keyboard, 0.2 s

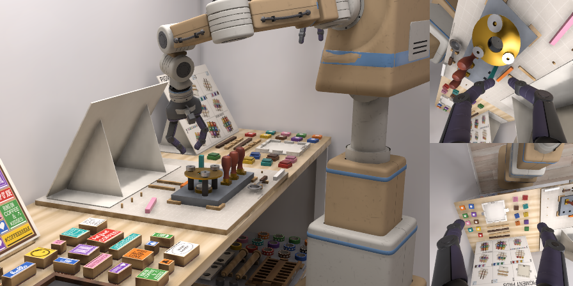R 317 139 2068, 0 100 0, -56 0 -83, 126, tips 0 -74 146, 0 74 147. L -63 393 1598, 12 94 31, -93 22 -29, 23, tips 0 20 146, 0 -19 146. Base. Camera 540, 0 23 97, 100 -1 0

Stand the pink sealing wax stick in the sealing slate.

L> a14 f10 s21 k5 q21 l5
